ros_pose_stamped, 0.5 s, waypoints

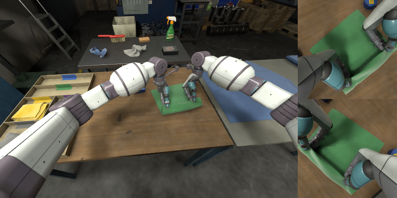R 641 -338 838, -79 -12 -60, 56 27 -79, 0, tips 20 44 154, 26 64 154, 6 61 153. L 614 -163 838, -79 -13 -60, -61 8 79, 0, tips 21 -42 154, 26 -63 154, 5 -62 153. Base. Head -6 50. Camera 205 -8 1407, 63 -6 -77, -10 -100 0
right_pose: {position: {x: 0.6412, y: -0.3377, z: 0.8380}, orientation: {x: -0.518, y: -0.729, z: 0.312, w: 0.320}}
right_gripper: {position: 0.0000}
right_thumb: {thumb_x: 0.0202, thumb_y: 0.0436, thumb_z: 0.1541}
right_index: {index_x: 0.0256, index_y: 0.0638, index_z: 0.1543}
right_middle: {middle_x: 0.0057, middle_y: 0.0610, middle_z: 0.1535}
left_pose: {position: {x: 0.6142, y: -0.1634, z: 0.8384}, orientation: {x: 0.628, y: -0.637, z: -0.256, w: 0.365}}
left_gripper: {position: 0.0001}
left_thumb: {thumb_x: 0.0208, thumb_y: -0.0419, thumb_z: 0.1545}
left_index: {index_x: 0.0256, index_y: -0.0628, index_z: 0.1543}
left_middle: {middle_x: 0.0053, middle_y: -0.0621, middle_z: 0.1534}
base: {forward: 0.0000, left: 0.0000, turn_left: 0.000}
head: {pan: -0.099, tilt: 0.881}

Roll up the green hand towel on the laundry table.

right_pose: {position: {x: 0.6375, y: -0.3406, z: 0.8435}, orientation: {x: -0.517, y: -0.730, z: 0.312, w: 0.320}}
right_gripper: {position: 0.0022}
right_thumb: {thumb_x: 0.0214, thumb_y: 0.0462, thumb_z: 0.1533}
right_index: {index_x: 0.0303, index_y: 0.0708, index_z: 0.1547}
right_middle: {middle_x: 0.0055, middle_y: 0.0720, middle_z: 0.1551}
left_pose: {position: {x: 0.6110, y: -0.1618, z: 0.8439}, orientation: {x: 0.628, y: -0.637, z: -0.257, w: 0.365}}
left_gripper: {position: 0.0027}
left_thumb: {thumb_x: 0.0210, thumb_y: -0.0463, thumb_z: 0.1534}
left_index: {index_x: 0.0306, index_y: -0.0716, index_z: 0.1548}
left_middle: {middle_x: 0.0057, middle_y: -0.0717, middle_z: 0.1551}
base: {forward: -0.0001, left: 0.0000, turn_left: 0.000}
